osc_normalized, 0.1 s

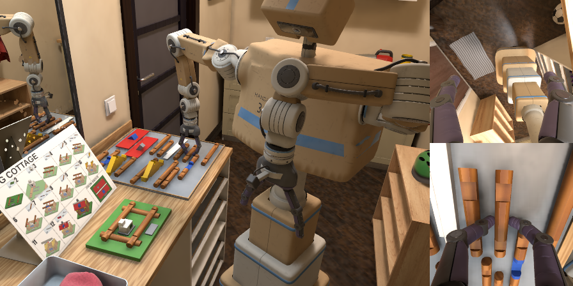R -54 -558 25, 0 0 -100, -42 91 0, 18, tips 0 -17 147, 0 18 148. L 375 163 338, 0 0 -100, 0 -100 0, 126, tips 0 75 146, 0 -74 147. Base. Camera 908 480 841, -65 -60 -48, -69 72 3

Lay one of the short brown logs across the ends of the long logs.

[0.000, 0.000, 0.000, 0.000, 0.000, 0.000, 0.96, 0.000, 0.031, -0.011, 0.000, -0.045, -0.017, 0.000, 0.000, 0.000, 0.000, 0.000, 0.000, -1.00, 0.000, 0.000, 0.000, 0.000, 0.000, 0.000, 0.000, 0.000, 0.000]
